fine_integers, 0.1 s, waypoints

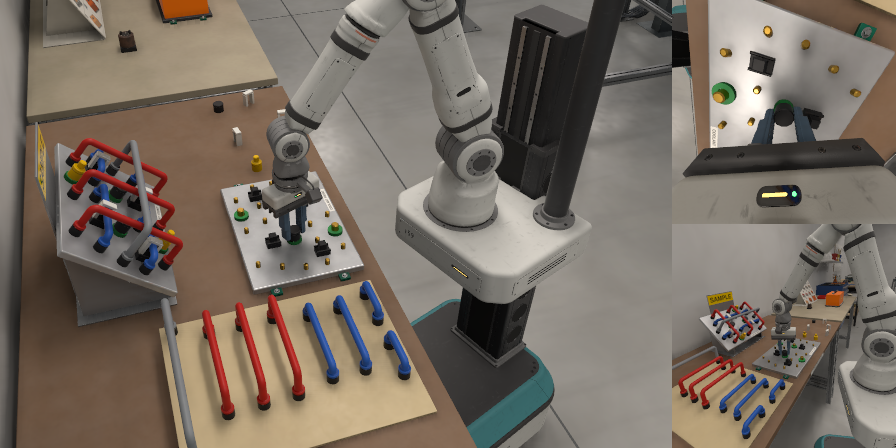R 417 -137 38, 0 0 -100, 100 2 0, 27. Base. Camera 1025 784 978, -47 -60 -64, -79 62 0
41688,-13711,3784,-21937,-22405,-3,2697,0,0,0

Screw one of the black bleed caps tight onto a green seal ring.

41750,-13678,3614,-26716,-16438,110,2,-5,1,0
